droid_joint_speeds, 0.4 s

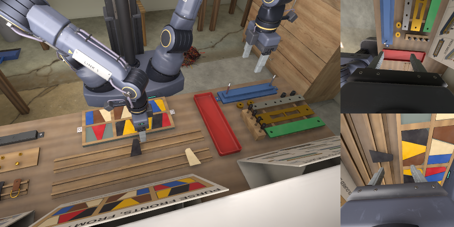R joints -13 39 23 107 -38 55 -30, 394 -20 43, 0 0 -100, -100 0 0, 75. L joints 17 -4 1 96 -19 82 -105, 339 391 232, 0 0 -100, 100 0 0, 75. Torso joints 380. Camera 847 -46 674, -61 18 -77, 26 97 2

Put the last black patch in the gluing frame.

[0.19, 0.10, -0.07, -0.19, -0.04, 0.01, -0.27, 0.32, 0.00, 0.00, 0.00, 0.00, 0.00, 0.00, 0.00, 0.32, 0.000]
